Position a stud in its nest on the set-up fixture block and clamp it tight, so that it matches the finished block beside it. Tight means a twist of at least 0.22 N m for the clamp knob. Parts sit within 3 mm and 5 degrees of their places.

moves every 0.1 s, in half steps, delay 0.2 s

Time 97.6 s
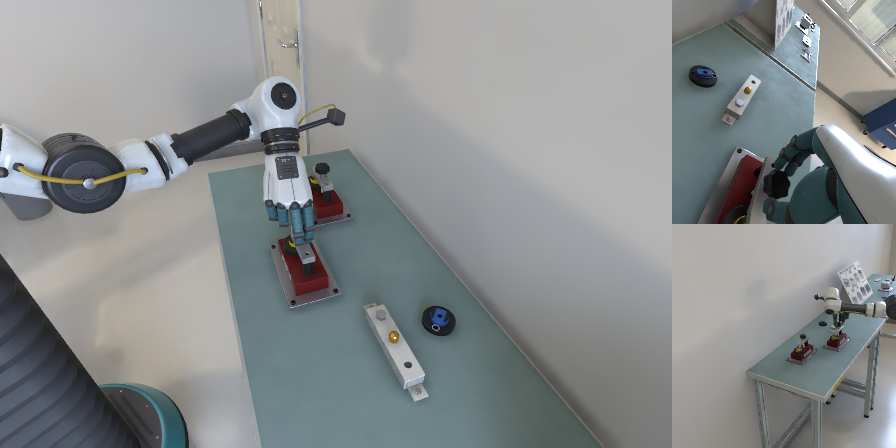C538 R484605384500600500537500407034t517521625i524571625m506570625r490543556l478542551e406572363

R500498500500382500500t499500500r500499505l500499503
R498496499501382498500t499500500m500501501r500499503l501498506
R497496501501380498500r500501505
R496496502501382498500r500499505
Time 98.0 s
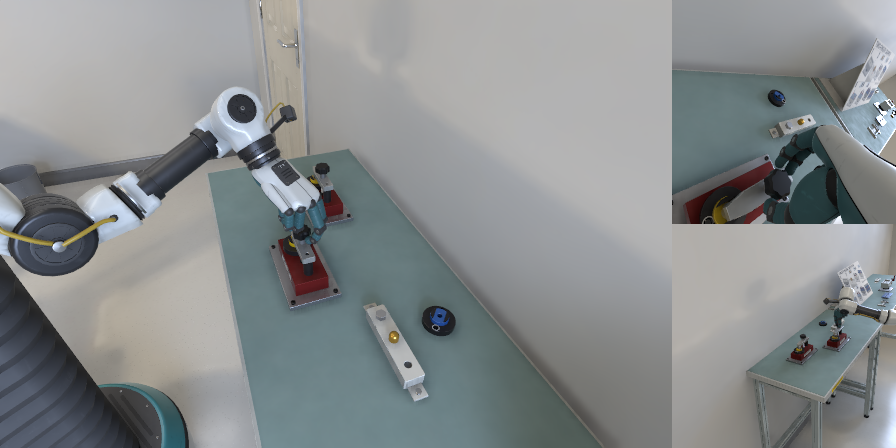C538 R484605384500600500592500461036t516521625i524572625m506571625r490541560l478540554e400584346

R498496503500380500500r500499505l500500502
R496496502502380501500
R496496502502382501500l500500501
R496498502502388501500
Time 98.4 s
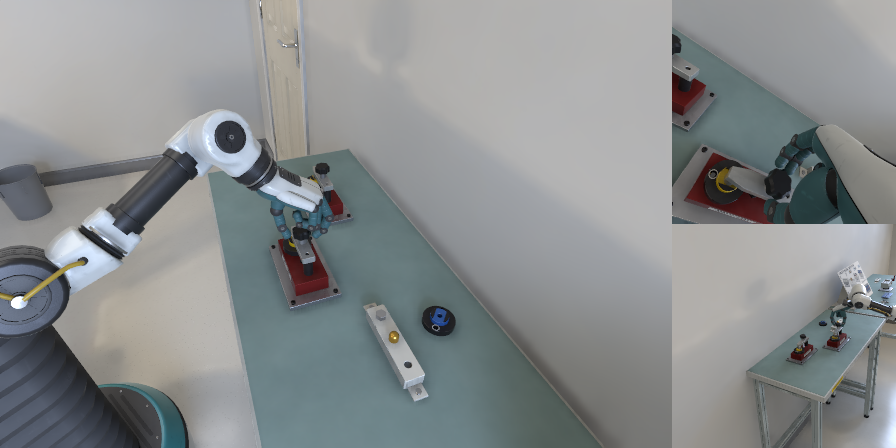C538 R484605385501600499592500540036t515521625i524572625m506572626r490540565l479539559e405583324

R497496501502390501500
R497494501502394504500
R497494501502396504500
R499496502501394503500
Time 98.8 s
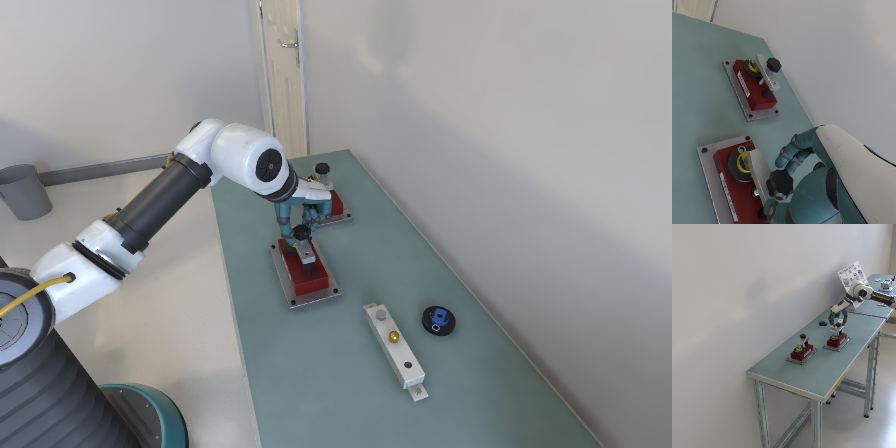C538 R484605385501600499539501592036t515521625i524572625m506572626r490540566l478539559e415573316

R497496501502392501500
R495494504502412501500
R493492503502452501500
R496494499
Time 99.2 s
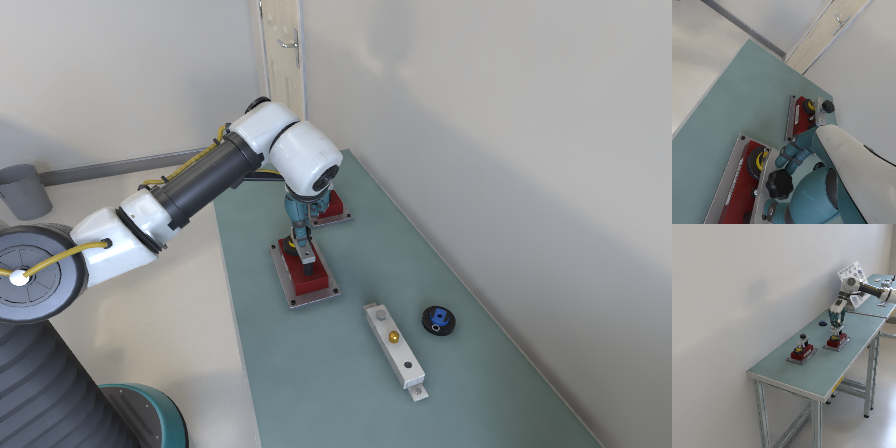C538 R484606385501600500470501596036t515521625i524572625m506572626r490540566l478539559e423564330

hold
hold
hold
hold
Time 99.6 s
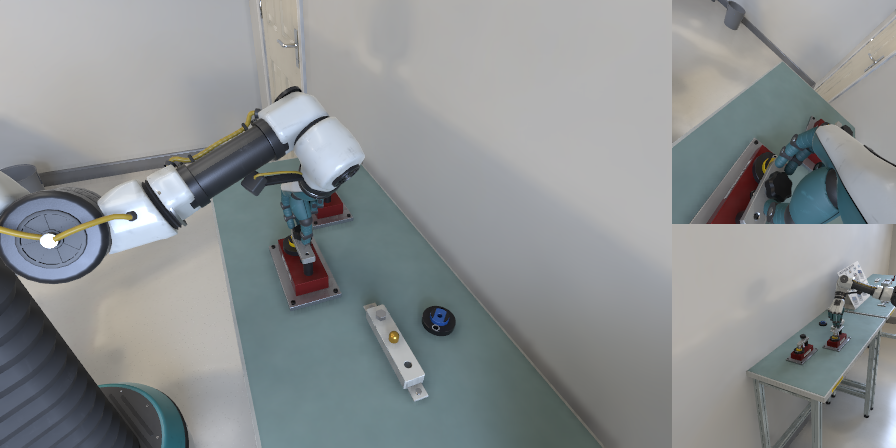C538 R484605385500600500458500591036t515521625i524572625m506572626r490540566l478539559e424563333

R496496502500502500500t500512500i500488500m500488500
R496496499500504500500
R496496499500512500500t500503499i500499500m500500499
R496498499500526500500t500509497i499503499m500500497r500500499l501500499
